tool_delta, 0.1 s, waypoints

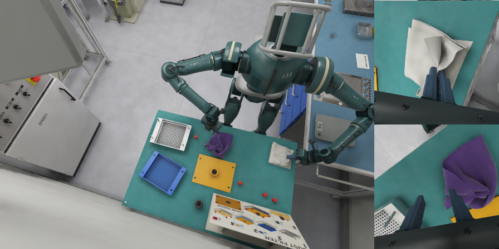R 81 1148 469, 0 100 0, 81 0 -59, 44. L 536 1218 312, -53 82 19, 78 57 -27, 3. Base. Camera 1251, -5 91 40, 100 5 0

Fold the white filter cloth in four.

R500501500 L500500500499500500498 B500500500
